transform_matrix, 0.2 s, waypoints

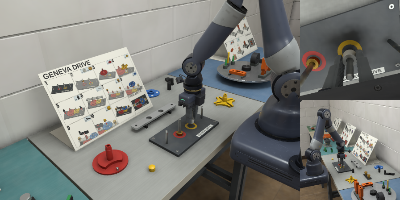R 346 119 896, 0 0 -100, 0 -100 0, 23. Base. Camera -114 807 1406, 63 -63 -46, -72 -69 -4
matrix: 1.000 -0.001 -0.001 0.346 -0.001 -1.000 -0.001 0.119 -0.001 0.001 -1.000 0.896; gripper: 0.023
base: 0.000 0.000 0.000

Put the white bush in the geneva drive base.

matrix: 1.000 0.000 0.000 0.346 0.000 -1.000 -0.001 0.119 0.000 0.001 -1.000 0.882; gripper: 0.000
